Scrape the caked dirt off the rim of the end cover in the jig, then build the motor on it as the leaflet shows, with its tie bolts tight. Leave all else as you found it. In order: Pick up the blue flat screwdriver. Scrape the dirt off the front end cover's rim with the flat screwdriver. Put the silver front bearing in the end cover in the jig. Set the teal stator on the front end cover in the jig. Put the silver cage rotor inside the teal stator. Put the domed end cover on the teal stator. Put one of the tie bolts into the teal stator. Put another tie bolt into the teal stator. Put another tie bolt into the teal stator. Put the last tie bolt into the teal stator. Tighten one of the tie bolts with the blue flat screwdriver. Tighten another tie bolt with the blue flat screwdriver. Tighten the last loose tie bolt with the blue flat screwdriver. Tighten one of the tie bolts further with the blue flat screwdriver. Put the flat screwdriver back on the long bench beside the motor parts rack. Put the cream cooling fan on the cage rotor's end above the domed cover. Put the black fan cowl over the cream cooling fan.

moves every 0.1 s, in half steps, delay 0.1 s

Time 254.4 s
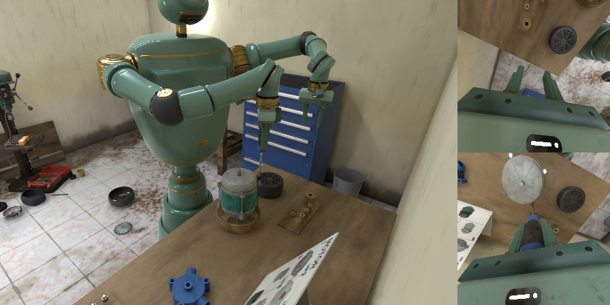C528 R529590440501600501527499596029e463548412 L579590484500600500409500541040e584525555

R494508498502606501500
R494508498502604501500
R494508498503604502500
R493508500503606502500
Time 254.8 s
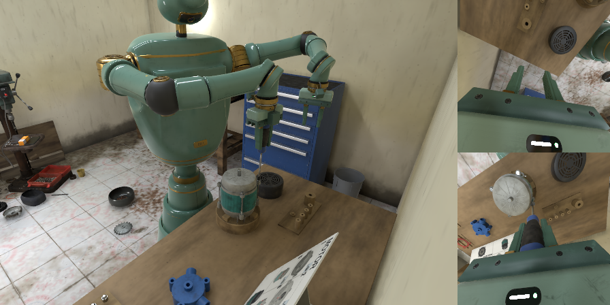C528 R528590439502600500588499548029e461539410 L579590484500600500409500541040e584525555

R492508501502606501500
R493508503502604501500
R493508503502604501500
R495508504502606501500
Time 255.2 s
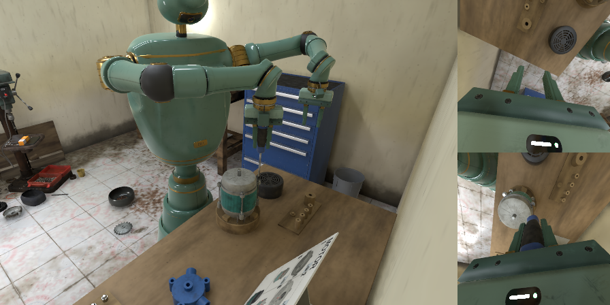C528 R527590439502600499598498481029e460533410 L578590484500600500409500541040e584525555

R494508505502606501500
R495508506502598501500
R498504503502560501500
R499504502502522501500
